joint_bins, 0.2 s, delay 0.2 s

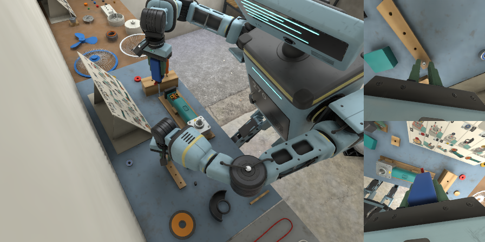R joints 126 54 -80 107 101 -106 15, 469 -280 278, 0 0 -100, 64 -77 0, 42. L joints 105 5 -94 70 -98 82 -61, 541 -12 33, 0 0 -100, 80 -60 0, 20. Torso joints 419. Base. Camera 662 385 861, -25 -54 -81, -92 39 3

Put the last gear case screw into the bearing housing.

128 128 128 128 128 128 128 74 128 128 128 128 128 128 128 37 128 128 128 128
